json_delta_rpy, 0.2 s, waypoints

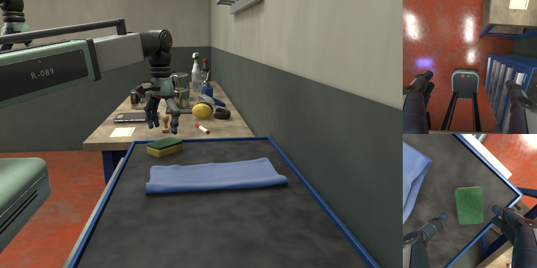R 492 -495 83, 1 0 -100, 75 66 0, 80, tips 0 -49 145, 12 48 146, -12 48 146. L 611 -53 242, 0 0 -100, 0 -100 0, 126, tips 0 75 145, 12 -74 147, -12 -74 147. Camera -450 -571 335, 96 -4 -29, -4 -100 -2

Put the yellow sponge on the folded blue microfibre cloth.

{"right": {"position": {"x": -1.0, "y": -0.3, "z": -18.0}, "rotation": {"roll": 0.2, "pitch": 0.5, "yaw": 0.5}, "grip": 0.64, "thumb": {"thumb_x": 0.0, "thumb_y": -0.4, "thumb_z": -0.1}, "index": {"index_x": 0.0, "index_y": 0.4, "index_z": 0.0}, "middle": {"middle_x": 0.0, "middle_y": 0.4, "middle_z": 0.0}}, "left": {"position": {"x": -0.2, "y": -0.1, "z": 0.1}}}
